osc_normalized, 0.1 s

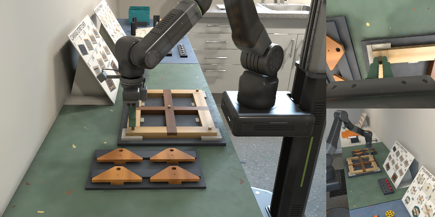R 527 282 909, 0 0 -100, 0 -100 0, 9. Base. Camera 468 1238 1396, -3 -91 -42, -100 3 2

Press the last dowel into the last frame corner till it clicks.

[0.004, 0.004, -0.004, 0.000, 0.000, 0.000, 1.00, 0.000, 0.000, 0.000]
